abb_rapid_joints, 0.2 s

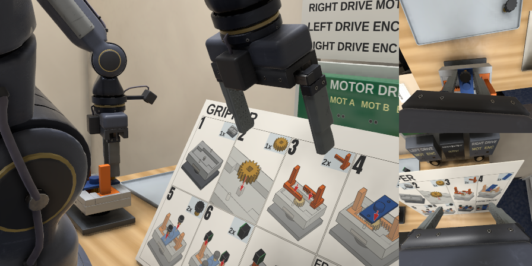R joints -4 -14 3 130 -30 44 22, 352 -240 272, 42 0 -91, -1 -100 0, 110. L joints 0 24 -4 121 -31 38 7, 377 235 103, 0 0 -100, -25 -97 0, 39. Torso joints 532. Base. Camera -29 -571 379, 61 76 -22, 79 -62 1
T_ROB_R: MoveAbsJ [-4.2,-14.3,3.4,129.9,-30.0,44.5,21.6], vmax, fine, tool0;
T_ROB_R: g_MoveTo 110.0;
T_ROB_L: MoveAbsJ [-0.3,24.2,-4.2,121.1,-30.6,37.5,6.8], vmax, fine, tool0;
T_ROB_L: g_MoveTo 38.6;
Set_torso [532.2];
Set_base [0.0,0.0,0.0];

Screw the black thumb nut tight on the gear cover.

T_ROB_L: MoveAbsJ [-0.3,24.3,-4.2,121.0,-30.6,37.6,6.8], vmax, fine, tool0;
Set_base [0.1,0.0,0.0];
